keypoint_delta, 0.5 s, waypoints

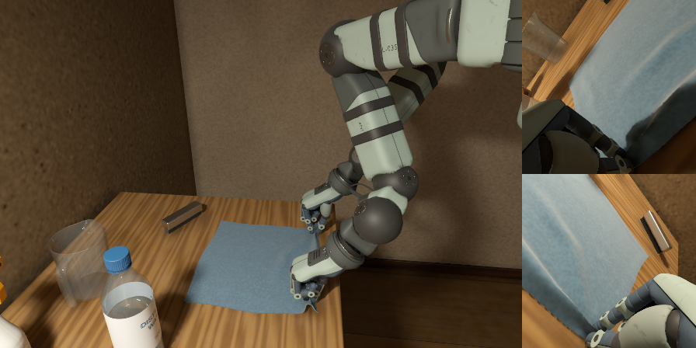R 111 490 684, 0 100 0, -99 0 15, 0, tips 13 33 105, 14 45 106, 5 37 62, -9 34 55. L 75 490 482, 1 100 -1, 99 -1 -15, 0, tips 13 -33 106, 14 -44 106, 5 -37 62, -9 -33 55. Camera 504, -1 45 89, 100 2 0

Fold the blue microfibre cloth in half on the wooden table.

R496479500t501516495i503485494m500500498r500500498 L496479501500500499500500499t501484494i503516494m500500494r500500496
